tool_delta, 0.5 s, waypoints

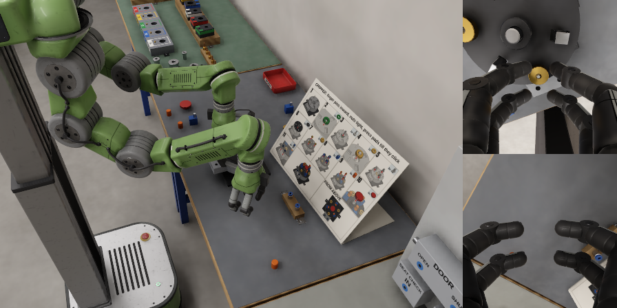R 40 889 718, 0 100 0, 48 0 88, 29, tips 18 -23 130, 18 23 131, -18 23 131, -18 -23 130. L -26 894 958, 0 100 0, -13 0 -99, 18, tips 18 18 147, 18 -17 146, -18 -17 146, -18 17 146. Base. Camera 1012, 0 70 72, 100 1 0

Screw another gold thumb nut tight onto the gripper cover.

R500500500500500500499t500500500i500500500m500500499r500500500 L486508510500500443505t500501500i500497500m500497500r500503500 B500500500
